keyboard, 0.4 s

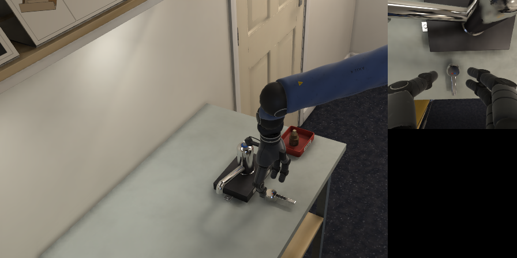R 143 967 970, 0 100 -1, 64 0 76, 65, tips 0 -44 177, 15 43 178, -15 43 178. Camera 1896, -6 60 80, 99 10 0

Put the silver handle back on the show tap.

> f12 s1 q5
